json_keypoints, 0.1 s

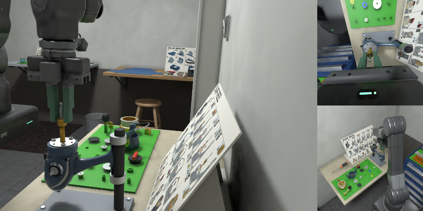R 476 -273 207, 0 0 -100, 100 1 0, 18. Base. Camera 747 -768 373, -13 96 -25, 99 15 5
{"arm": {"points": [476.4, -272.9, 326.7, 457.3, -273.6, 206.8, 495.1, -273.0, 206.7]}, "base": [0.0, 0.0, 0.000]}

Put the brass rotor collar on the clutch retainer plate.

{"arm": {"points": [475.8, -273.4, 321.9, 459.8, -274.4, 201.9, 491.7, -273.9, 201.9]}, "base": [-0.1, 0.0, 0.000]}
